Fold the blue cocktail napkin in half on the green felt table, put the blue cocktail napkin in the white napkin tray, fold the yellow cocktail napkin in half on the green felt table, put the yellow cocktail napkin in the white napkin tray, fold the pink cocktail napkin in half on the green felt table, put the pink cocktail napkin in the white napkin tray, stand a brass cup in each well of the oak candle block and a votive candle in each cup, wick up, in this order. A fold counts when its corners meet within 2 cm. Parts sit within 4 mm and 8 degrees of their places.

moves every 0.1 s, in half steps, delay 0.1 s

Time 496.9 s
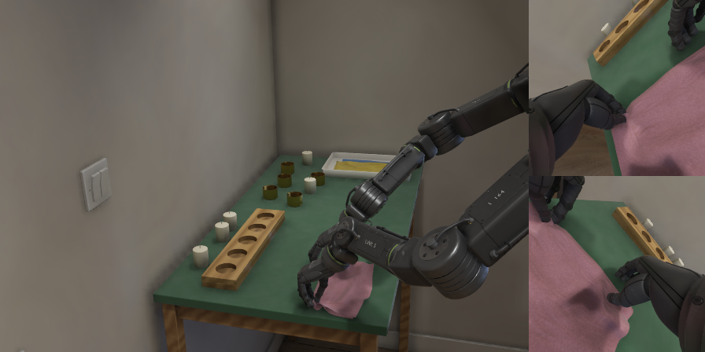C521 R532686577503600500401503515036t512530605i517579605m503579605r490579602l477579590e609615619 L518686541500600500595500468000t513467605i519456606m508456606r490462602l477460592e570624465

Rm500499501
R503506500
Rm501499502
hold
R503506500m502500502
Rm502501501
hold
Rm501502500
Rm500503499
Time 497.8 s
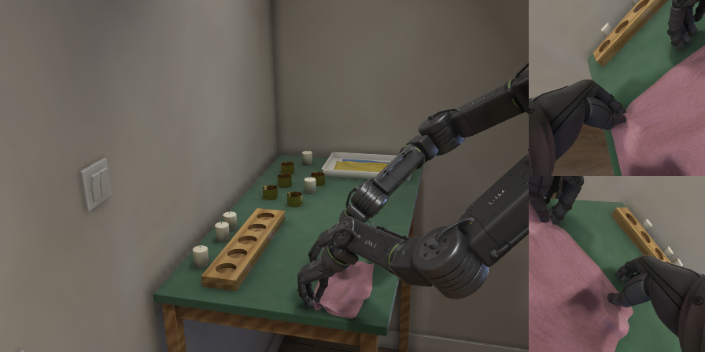C521 R532686578502600500401502515035t512530605i517579605m504578605r490579602l477579590e609615619 L518686541500600500595500468000t513467605i519456606m508456606r490462602l477460592e570624465

Rm499504499
Rm499504499
hold
Rt501500500m499502500
Ri500494500m500495501r500494500
